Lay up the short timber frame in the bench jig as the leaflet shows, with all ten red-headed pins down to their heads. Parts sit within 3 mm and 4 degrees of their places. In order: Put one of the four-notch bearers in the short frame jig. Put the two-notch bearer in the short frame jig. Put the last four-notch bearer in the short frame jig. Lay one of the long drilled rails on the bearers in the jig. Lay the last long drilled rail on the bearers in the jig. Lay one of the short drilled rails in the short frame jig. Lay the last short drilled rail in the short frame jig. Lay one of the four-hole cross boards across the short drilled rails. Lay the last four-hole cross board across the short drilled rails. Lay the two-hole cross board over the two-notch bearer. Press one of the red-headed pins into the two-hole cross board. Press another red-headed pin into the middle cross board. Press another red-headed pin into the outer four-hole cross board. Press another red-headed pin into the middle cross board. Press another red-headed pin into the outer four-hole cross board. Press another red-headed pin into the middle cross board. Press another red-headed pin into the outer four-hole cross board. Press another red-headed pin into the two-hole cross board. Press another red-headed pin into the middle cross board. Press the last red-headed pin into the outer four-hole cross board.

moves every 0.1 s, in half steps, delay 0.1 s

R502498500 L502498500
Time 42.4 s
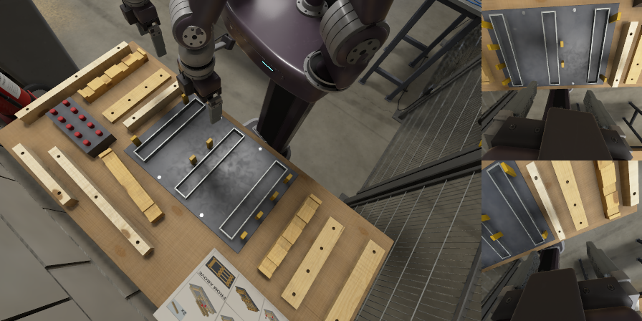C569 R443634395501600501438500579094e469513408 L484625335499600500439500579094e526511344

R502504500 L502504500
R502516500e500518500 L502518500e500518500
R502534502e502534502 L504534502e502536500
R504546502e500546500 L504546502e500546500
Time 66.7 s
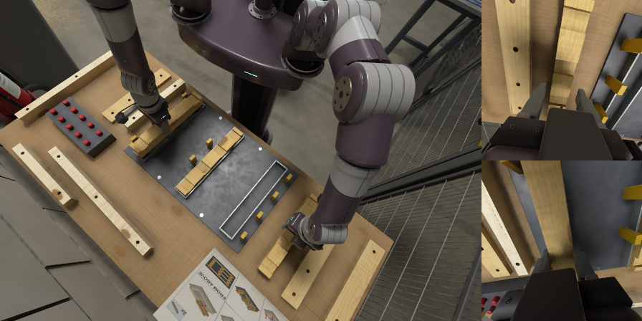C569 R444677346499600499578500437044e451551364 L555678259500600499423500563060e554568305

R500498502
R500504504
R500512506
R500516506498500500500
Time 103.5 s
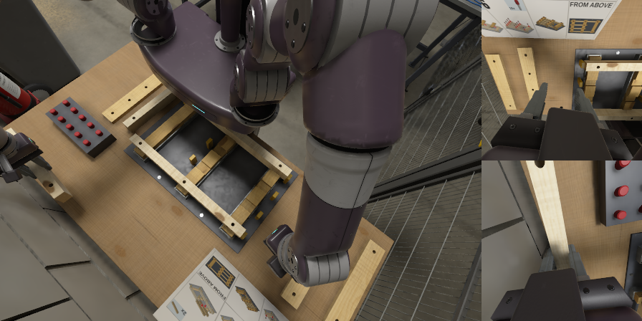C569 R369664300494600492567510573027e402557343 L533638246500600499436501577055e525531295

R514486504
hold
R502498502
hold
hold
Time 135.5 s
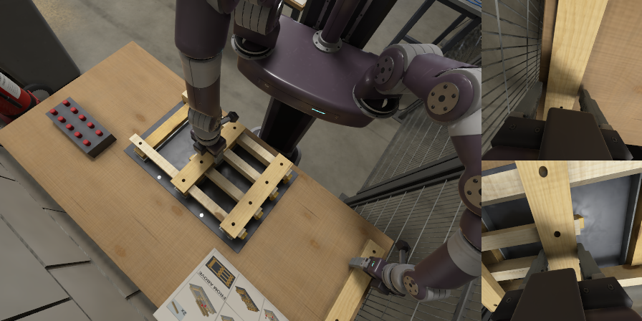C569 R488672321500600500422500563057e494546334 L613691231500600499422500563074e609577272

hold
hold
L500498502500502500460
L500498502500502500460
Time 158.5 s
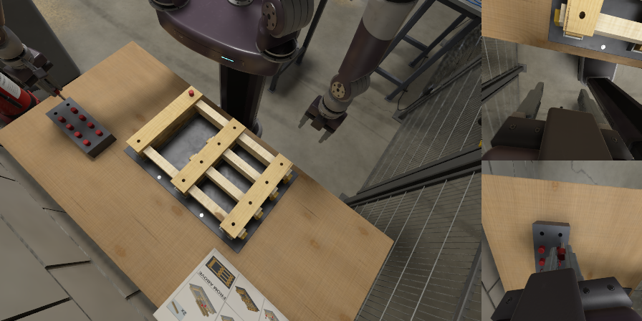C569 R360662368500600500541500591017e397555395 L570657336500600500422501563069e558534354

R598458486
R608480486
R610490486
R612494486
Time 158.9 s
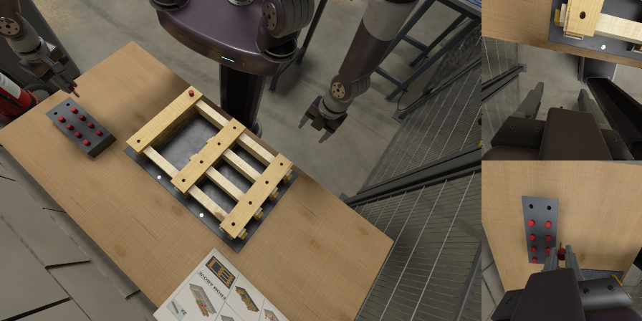C569 R380654365500600501541499591017e410542394 L570657335500600500422501563069e558534354

R612494486
R612494484
R610494484
R610494486
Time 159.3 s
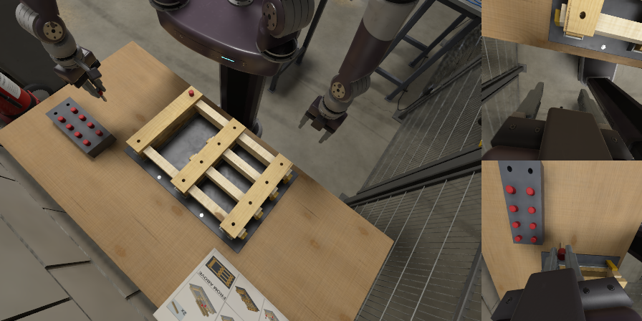C569 R403653362499600501541499591017e422537392 L570657335500600500422501563069e558534354

R612496486
R612496486
R610494484e562486487
R610494484e560488485 Le496502504
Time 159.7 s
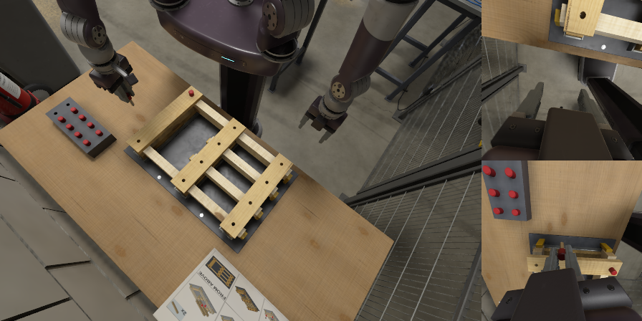C569 R428652358499600501541499591017e439533389 L570657335500600500422501563069e558534354

R610494484
R610496486
R612494486
R612494484
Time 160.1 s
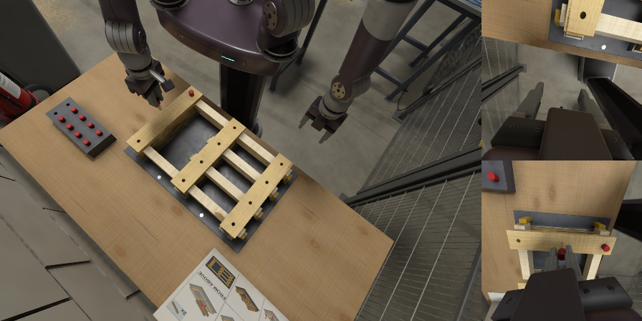C569 R448651354499600501541499591017e449532387 L570657335500600500422501563069e558534355

R610494484
R610494484
R610494484
R610496484
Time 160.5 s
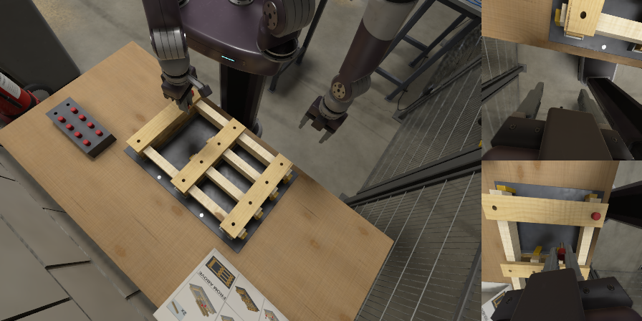C569 R471650351499600501541500591017e462533387 L570658335500600500422501563069e558534355

R610496484
R608496486
R602498486
R586500486
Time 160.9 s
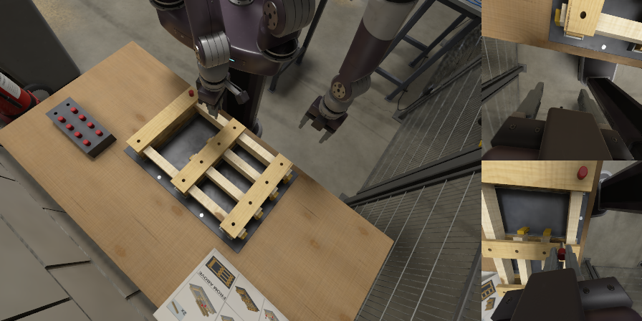C569 R494650347499600501541500591017e474537386 L570658335500600500422501563069e558534355

R568506491
R544510495
R524510497
R508506500
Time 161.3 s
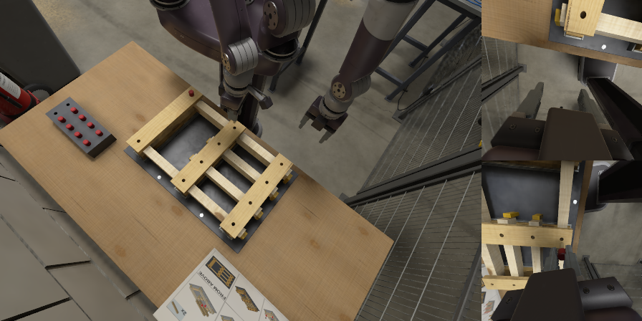C569 R506651345499600501541500591017e482541384 L570658335500600499422501563069e558534355

hold
hold
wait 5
R496500502
hold
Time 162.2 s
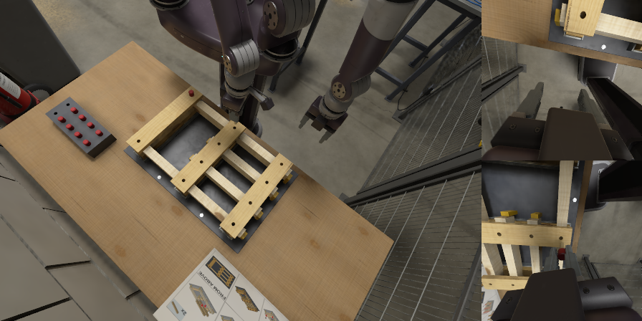C569 R507652345499600501541500591017e482542384 L570658335500600500422500563069e558534355

R498498502
hold
R500500502
R498514500
R496528500
R496532502
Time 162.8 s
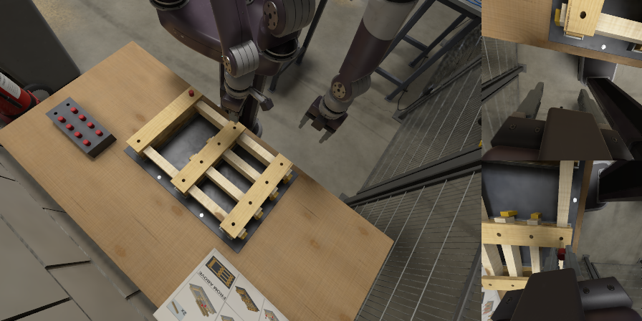C569 R506654345499600501541499591017e483544382 L570657336500600499422501563069e558534355

R498530502
R498530502
R498532502
R498534502
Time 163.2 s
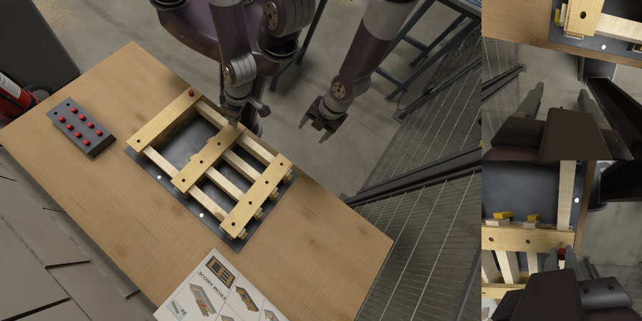C569 R506661345499600501541499591017e485548379 L570658335500600499422501563069e558534355

R500532502
R500526502
R498520502
R498510502
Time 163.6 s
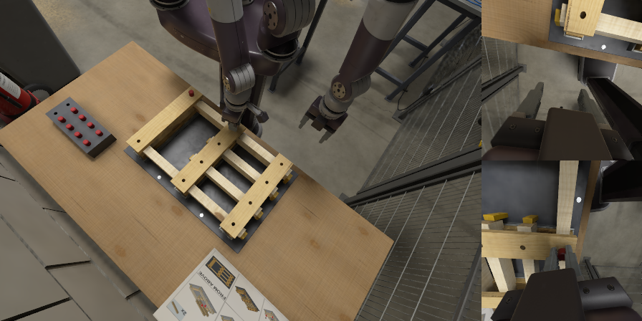C569 R506667345499600501541499591017e486552378 L570658335500600500422501563069e558534355

hold
hold
R498500502500500500515
hold
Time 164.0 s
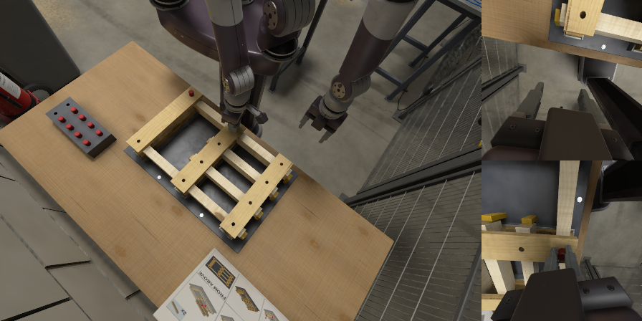C569 R506668345500600501541500591025e486552377 L570658335500600499422500563069e558534355

hold
hold
R500490502
R500476502
R490468502500498500500
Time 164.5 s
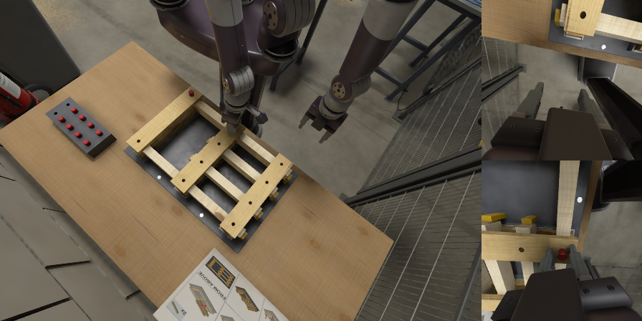C569 R506668345500600501541500591032e486552377 L570658335500600500422500563069e558534355

R472466505500494500500
R446472505500488500500
R416482506500480500500
R396490506500474502500
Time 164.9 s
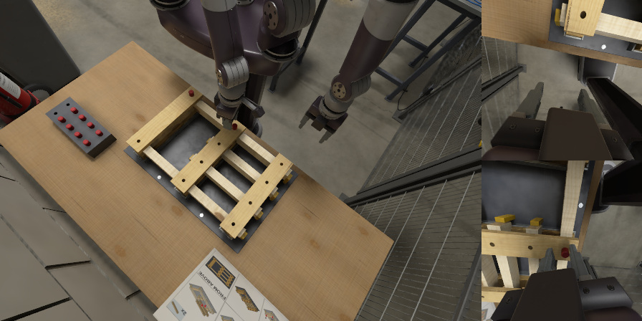C569 R501662345500600500536500593032e481546379 L570658335500600500422500563069e558534355

R388496508500472502500
R388500508500472502500
R388500506500472502500
R386500506500472502500
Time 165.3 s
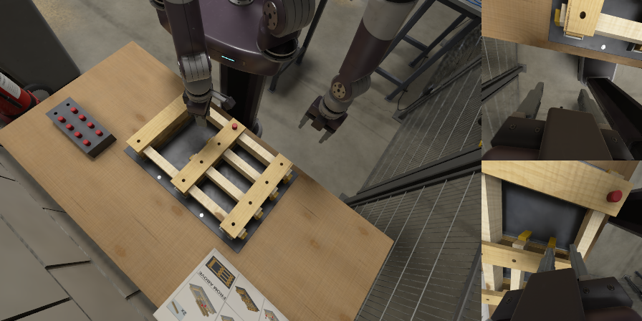C569 R476661346500600501515499599032e465541379 L570658335500600500422500563069e558534355

R386500508500472502500
R386500508500472502500
R388500508500472502500
R388500508500472502500
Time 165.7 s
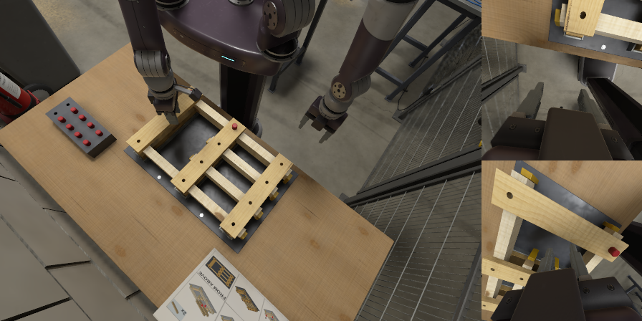C569 R452661348501600500495500600032e450540379 L570658335500600500422500563069e558534355

R388500506500472502500
R386500506500472502500
R386500506500472502500
R386500508500472502500
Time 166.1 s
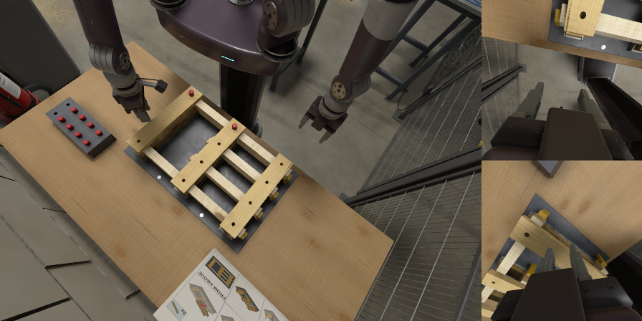C569 R429661349501600501475500597032e435542380 L570658335500600500422500563069e558534355

R386500508500472504500
R386502508500472504500
R388500506500472502500
R388500506500472502500
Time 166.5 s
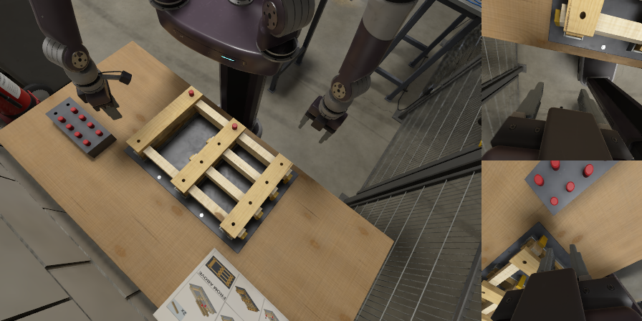C569 R406661350501600501456500590032e422545382 L570658335500600500422500563069e558534355

R386500508500472502500
R386500508500472502500
R388500506500472502500
R388506506500472504500
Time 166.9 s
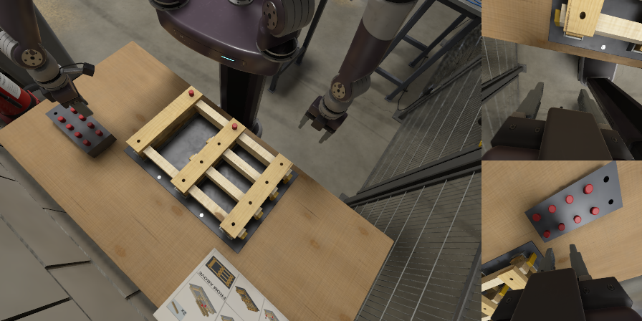C569 R386661351502600501440500580032e412549384 L570657335500600500422500563069e558534355

R390516506500472504500
R402536506500476502500
R422560506498482502500
R450574503498488502500
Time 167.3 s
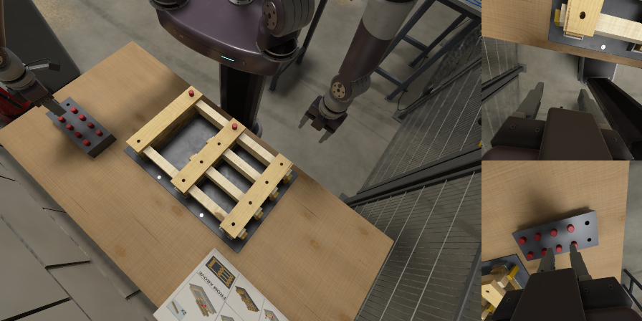C569 R364665352501600501426500567032e400560385 L570657335500600499422501563069e558534355

R476570503
R494554502
R500536502
R500520500
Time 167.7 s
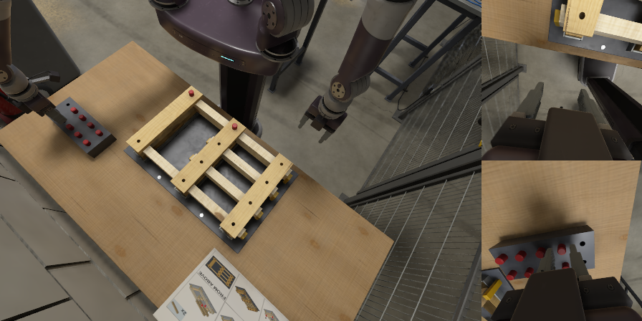C569 R357680352501600500423501563032e394574384 L570657335500600499422501563069e558534355

hold
hold
hold
R502498502500500500469
